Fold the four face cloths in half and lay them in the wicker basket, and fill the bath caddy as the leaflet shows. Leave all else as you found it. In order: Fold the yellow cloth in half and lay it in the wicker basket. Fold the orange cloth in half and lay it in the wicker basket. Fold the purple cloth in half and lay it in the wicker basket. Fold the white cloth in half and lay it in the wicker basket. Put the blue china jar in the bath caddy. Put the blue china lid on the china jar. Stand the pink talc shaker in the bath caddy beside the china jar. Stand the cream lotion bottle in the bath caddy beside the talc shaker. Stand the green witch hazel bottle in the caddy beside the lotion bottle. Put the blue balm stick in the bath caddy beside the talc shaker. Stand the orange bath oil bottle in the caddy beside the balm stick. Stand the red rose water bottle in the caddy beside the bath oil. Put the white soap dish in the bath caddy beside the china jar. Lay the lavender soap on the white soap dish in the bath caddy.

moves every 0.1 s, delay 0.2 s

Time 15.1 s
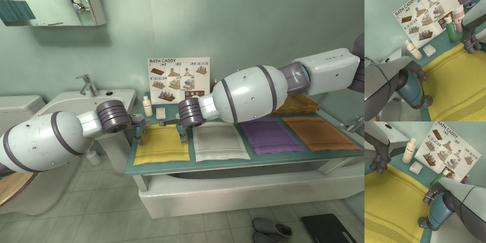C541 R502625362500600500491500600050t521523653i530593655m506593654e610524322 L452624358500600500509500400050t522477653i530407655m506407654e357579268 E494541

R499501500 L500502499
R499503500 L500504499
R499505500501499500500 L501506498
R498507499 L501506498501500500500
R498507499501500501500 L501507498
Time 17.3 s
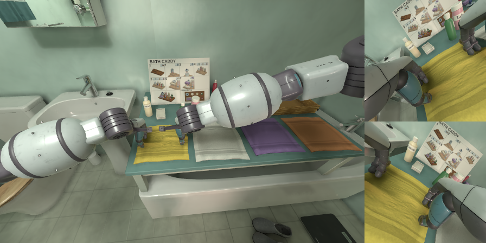C541 R501629362500600502491498600035t521528653i530583655m506584654e609527324 L453629357500600501509501400033t522469654i530416655m506415654e357582267 E494541

Rt500505500i500494500m500496500 Lt500495500i500506500m500504501
Rt500505500i500494500m500496500 Lt500495500i500506500m500505500
Rt500505500i500493499m500496500 Lt500495500i500506500m500506500
Rt500505500i500493499m500496500 Lt500495500i500507500m500506500
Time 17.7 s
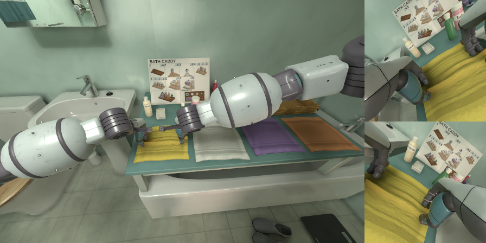C541 R501629362500600502491498600025t522532653i530576655m506579654e609527324 L453629357500600501509501400021t522463654i530423655m506420655e357582267 E494541

Rt500505500i500494500m500496500 Lt500494500i500507500m500505500
Rt500506500i500495500m500496500 Lt500494499i500507499m500506499
Rt500506500i500495500m500496500 L500501500t500494499i500508499m500506499
Rt500506500i500494500m500496501 Lt499493499i500508499m500505500
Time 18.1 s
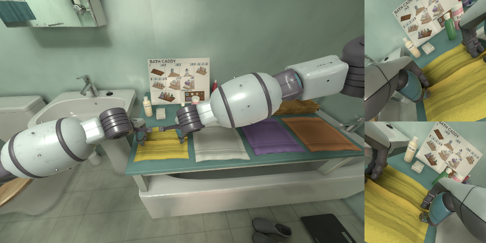C541 R501629362500600502491498600014t522537653i530569655m506574654e609527324 L453629357500600501509502400009t522458654i530430655m506427655e357582267 E494541

Rt500507499i500494499m500495500 Lt499498499i500502499m500505500
Rt500508499m500495500 Lm500505500
Rt500502499i500497499m500494499 Lt500499499m500506499
Rm500495500 Lm500506499
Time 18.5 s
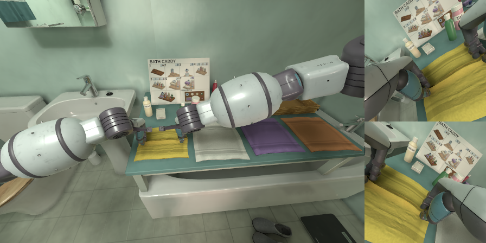C541 R501629362500600502491498600007t522541654i530565655m506570655e609527324 L453629357500600502509502400003t522456654i530434656m506432655e357581267 E494541

Rm500494500 Lt501490497i500507498m500503498
Rt500506499i500496499m500500499 Lt502477492i499515494m500506496
Rt501520495i499488496m500496497 Lt504466486i499522490m501509494
Rt503532489i499480491m501493495 Lt504465485i499522489m501511494
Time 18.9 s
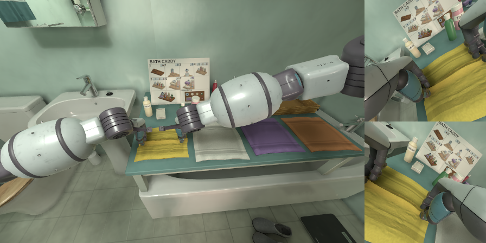C541 R501629362500600502491498600003t522540654i530564655m506564655e609527324 L453629357500600502509502400002t521457654i530433655m506436655e357581267 E494541

Rt504537484i498476488m501489494 Li500522490
Rt504536485i500475488
hold
hold
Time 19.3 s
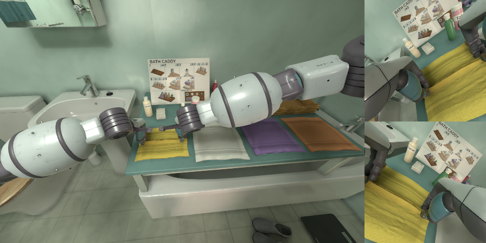C541 R501629362499600502491498600000t520544653i527564655m507562653e609527324 L453629357500600502509502400000t521455653i528435654m506436654e357582267 E494541

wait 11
R500502501 L500501500
R500500500 L500499501
R500498500 L499496501
R500495500 L499494501
R500492500e505499498 L500492500
